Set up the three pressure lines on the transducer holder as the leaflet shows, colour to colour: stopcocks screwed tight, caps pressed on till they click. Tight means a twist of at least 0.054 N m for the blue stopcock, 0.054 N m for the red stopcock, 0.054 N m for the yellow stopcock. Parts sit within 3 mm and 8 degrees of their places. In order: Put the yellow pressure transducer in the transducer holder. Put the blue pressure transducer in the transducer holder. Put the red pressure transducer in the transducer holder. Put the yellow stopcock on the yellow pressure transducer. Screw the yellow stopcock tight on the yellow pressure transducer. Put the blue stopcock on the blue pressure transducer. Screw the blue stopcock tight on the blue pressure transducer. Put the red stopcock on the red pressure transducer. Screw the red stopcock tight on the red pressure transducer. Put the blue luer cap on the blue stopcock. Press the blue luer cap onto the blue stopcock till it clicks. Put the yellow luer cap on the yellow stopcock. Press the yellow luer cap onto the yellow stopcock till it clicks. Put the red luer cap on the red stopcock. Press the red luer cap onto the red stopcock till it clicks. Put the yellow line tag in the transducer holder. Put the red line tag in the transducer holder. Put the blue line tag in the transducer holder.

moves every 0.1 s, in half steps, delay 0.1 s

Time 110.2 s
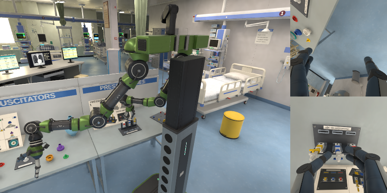C523 R466706590495600497425494435035t500473646i512526646m488526646e538638557 L340682414455588483583534455126t500575645i512427647m488427647e434624456

R521500450508424492500t500496500i500504500m500504500
R516500437503424497500t500490500i500510500m500510500
R506500431503430499500t500496500i500504500m500504500
R493500430500446500500t500489500i500511500m500511500
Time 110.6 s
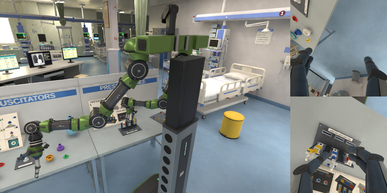C523 R468706583500600500454500411052t500465646i512534647m488534646e544641553 L340682414455588483583534455126t500575645i512427647m488427647e434624456

R482502434500462500500t500497500i500504500m500504500
R476500449500478500500t500490500i500510500m500511500
R473500467t500484500i500516500m500516500
R469498487t500483500i500517500m500517500
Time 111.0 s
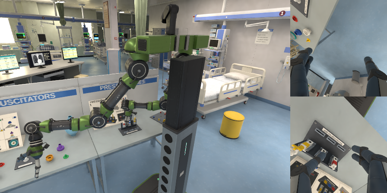C523 R465707573500600500474500403070t500456646i512543647m488543647e547642550 L340682414455588483583534455126t500575645i512427647m488427647e434624456

R468498499499498502500
R469498511
R472500519
R478498526
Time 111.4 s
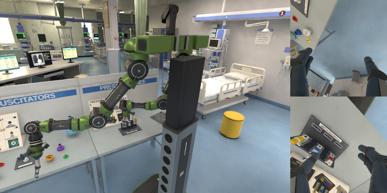C523 R460707573500600500475500403098t500442646i512557647m488557647e543640550 L340682414455588483583534455126t500575645i512427647m488427647e434624456

R483498530
R492496534t500497499
R503498534t500496499
R515500530
